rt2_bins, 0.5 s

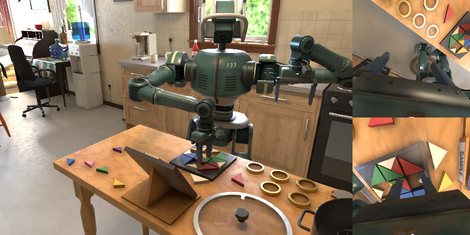R 400 9 58, 0 0 -100, 90 -43 0, 48. L 255 319 282, 0 0 -100, 0 -100 0, 110. Base. Camera 1318 194 590, -89 -29 -36, -31 95 -1

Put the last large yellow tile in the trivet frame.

0 167 69 126 129 128 87 143 128 128 128 128 128 128 0 128 128 128
